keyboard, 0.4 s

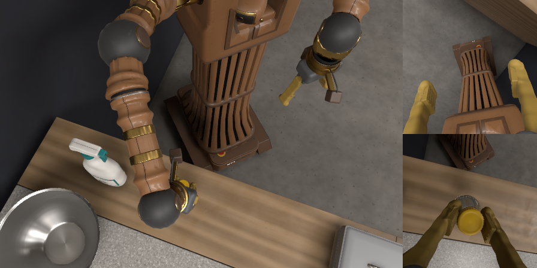R -33 757 177, 15 91 39, 93 0 -36, 25. L 261 690 400, 0 100 0, -91 0 -42, 100. Camera 970, 1 93 38, 100 -1 0

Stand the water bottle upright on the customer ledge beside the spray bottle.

R> d1 f9 x25
